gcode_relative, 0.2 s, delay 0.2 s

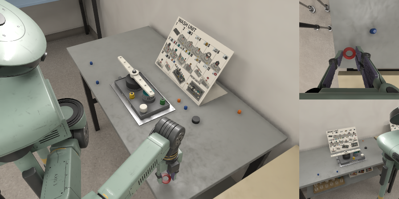R 466 -243 56, 0 0 -100, 100 -1 0, 36. Base. Camera 214 -572 824, 36 63 -69, 87 -50 0

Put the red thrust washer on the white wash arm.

G91 G1 X6.3 Y38.7 Z11.4 A0.0 B0.0 C0.0 S28.3
